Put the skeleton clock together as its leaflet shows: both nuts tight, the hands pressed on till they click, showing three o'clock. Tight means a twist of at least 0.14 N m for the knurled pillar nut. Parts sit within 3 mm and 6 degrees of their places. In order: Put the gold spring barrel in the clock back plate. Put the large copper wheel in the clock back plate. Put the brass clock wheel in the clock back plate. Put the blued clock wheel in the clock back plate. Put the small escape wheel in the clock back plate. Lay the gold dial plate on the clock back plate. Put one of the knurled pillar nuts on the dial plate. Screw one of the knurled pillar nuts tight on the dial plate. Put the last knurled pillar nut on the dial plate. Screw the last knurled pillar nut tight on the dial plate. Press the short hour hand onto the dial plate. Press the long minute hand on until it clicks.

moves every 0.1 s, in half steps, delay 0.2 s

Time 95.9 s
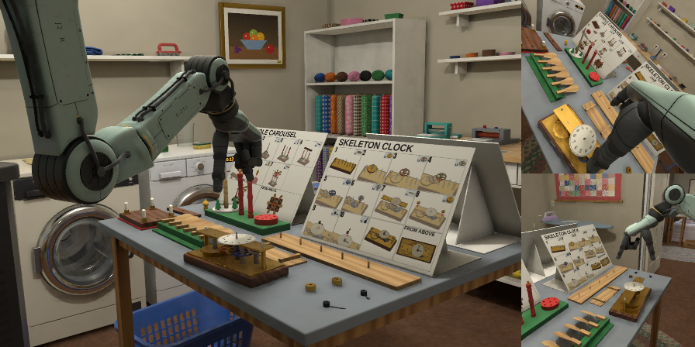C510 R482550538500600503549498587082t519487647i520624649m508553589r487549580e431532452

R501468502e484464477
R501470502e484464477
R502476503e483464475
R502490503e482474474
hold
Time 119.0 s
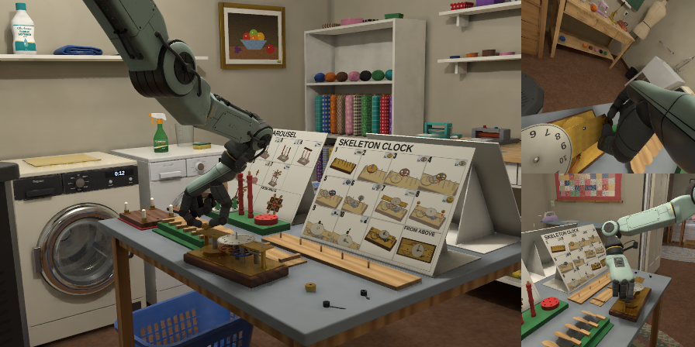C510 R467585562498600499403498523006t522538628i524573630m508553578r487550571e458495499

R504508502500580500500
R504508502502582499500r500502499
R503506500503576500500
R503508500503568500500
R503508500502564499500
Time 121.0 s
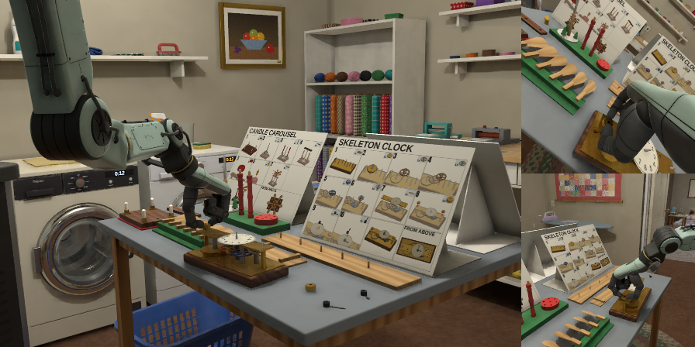C510 R462585560501600502578498563007t522538628i524573630m508554576r487552568e429517459

R497508502497564500500
R495508504497566500500
R497508505497572500500
R497510505497580500500
R495510507497582500500
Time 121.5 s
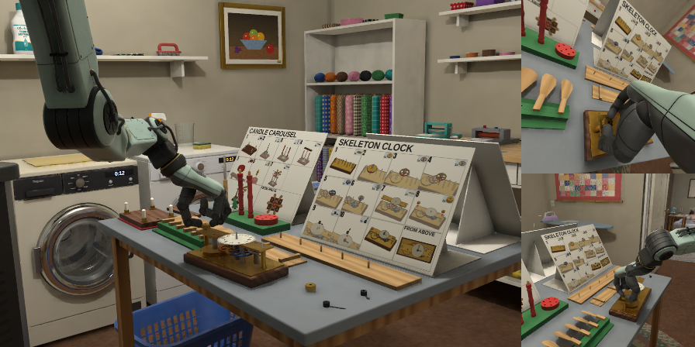C510 R461585561502600501600498508007t522538628i524573630m508554576r487552568e428514471

R496510508497582500500
R496512511498580501500
R497514512498574501500
R498514514498564501500
R498514514498544501500
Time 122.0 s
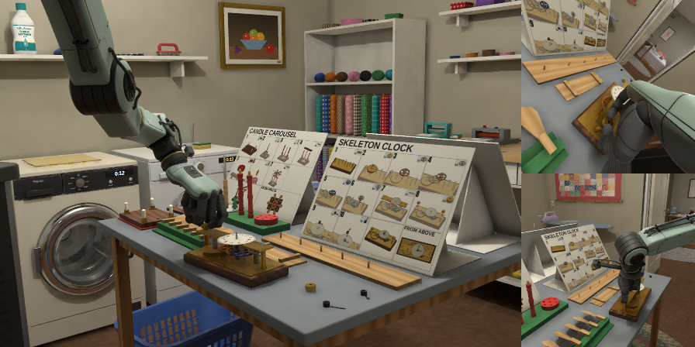C510 R462585563503600500577498436007t522538627i524573630m508554576r487552568e430502498

hold
hold
Rt501504499i502493496
Rt500502500i501497499
Rt499500500i500500501
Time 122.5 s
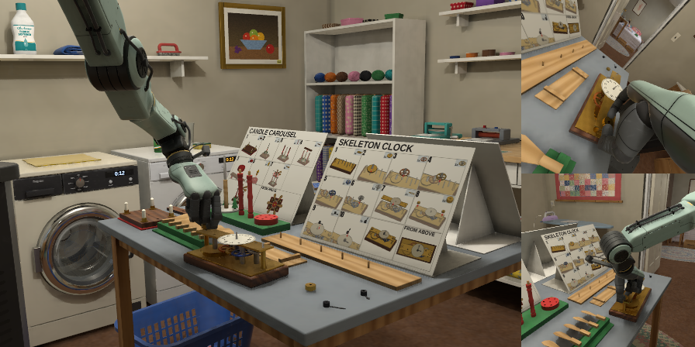C510 R462585564502600500558498418007t522538627i524573630m508554576r487552568e434492511

Rt499499500i499501500
Rt500499500
R502512512t500498500i500501499
Rt500497500i500501500
Rt500494501i499505500m500499502r500499502
Rt500496501i499506500m500499507r500498506
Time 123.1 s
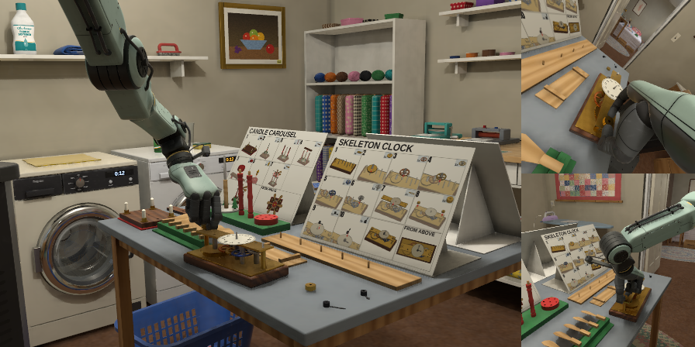C510 R462585564502600499558498418009t522537627i524575630m508554576r487552568e434491512

Rr500497508
Ri500501500m500500507r500498508
R503510510497482500500m500500507r500499506
R503510507497456500500
R502508503500438500500t500500501m500500504
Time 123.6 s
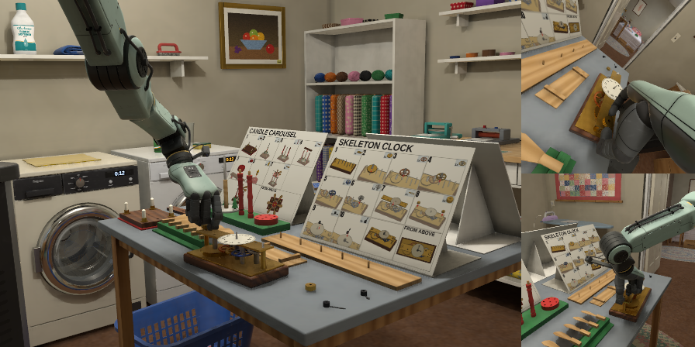C510 R462585564502600499558498418016t522532628i523582630m508553583r487549576e434491512

R501506502500426500500r500500501
R503506500502420499500
R504506502502418499500
R505506503502416499500
R504506505502420499500
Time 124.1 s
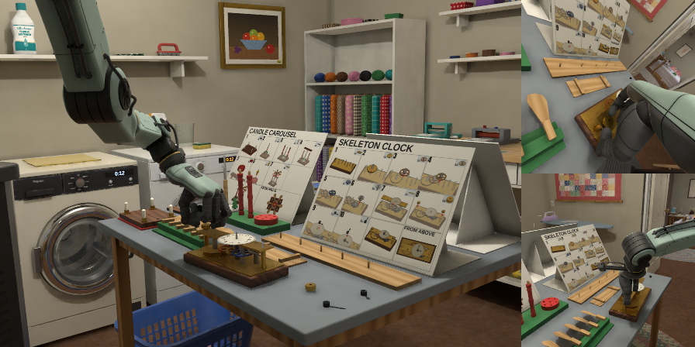C510 R461585563502600499594498465016t522532629i523581630m508553589r487549579e429507489

R505506503502428499500
R504506505503432500500
R502506503501436502500
R504504505501444502500
R502504506503450500500
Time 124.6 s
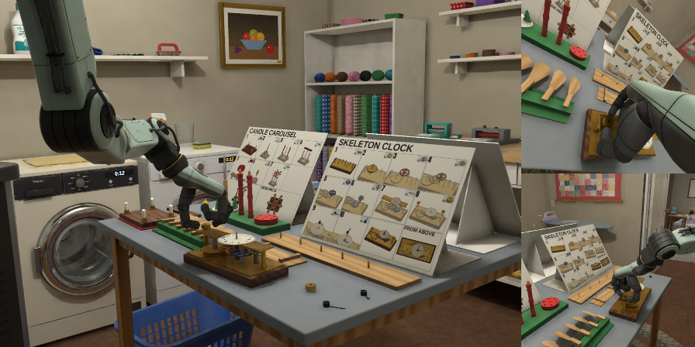C510 R462585560502600500593498537016t522532629i523581630m508553589r487549579e428516466

R501506504503450500500
R502506503501450502500
R502506503501452502500
R501506504501454502500
R501506504500454500500
